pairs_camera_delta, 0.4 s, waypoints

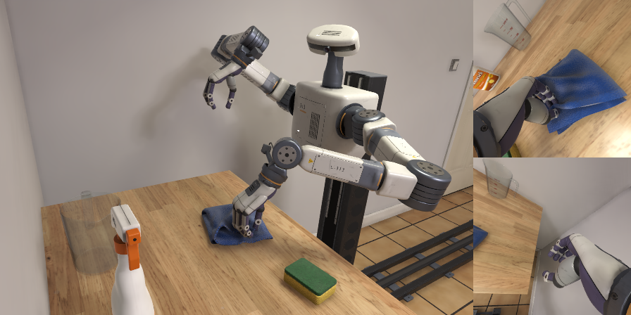R -51 -170 1092, -4 93 38, -98 5 -21, 32, tips 15 23 125, 21 70 125, 4 70 125, -13 71 122, -28 73 109. L 36 180 877, 11 90 41, 96 -20 18, 7, tips 15 -35 125, 21 -57 126, 4 -58 125, -13 -58 122, -28 -59 109. Camera 521, 4 -93 -38

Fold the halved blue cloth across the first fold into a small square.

R: position x=+0 y=+0 z=-1 grip=+1 thumb thumb_x=+0 thumb_y=+0 thumb_z=+0 index index_x=+0 index_y=+0 index_z=+0 middle middle_x=+0 middle_y=+0 middle_z=+0 ring ring_x=+0 ring_y=+0 ring_z=+0 little little_x=+0 little_y=+0 little_z=+0 | L: position x=-5 y=+2 z=+0 rotation rx=+0.3 ry=+0.3 rz=-0.7 grip=-7 thumb thumb_x=+0 thumb_y=-6 thumb_z=+0 index index_x=+0 index_y=+9 index_z=+0 middle middle_x=+0 middle_y=+8 middle_z=+0 ring ring_x=+0 ring_y=+8 ring_z=+0 little little_x=+0 little_y=+10 little_z=+0
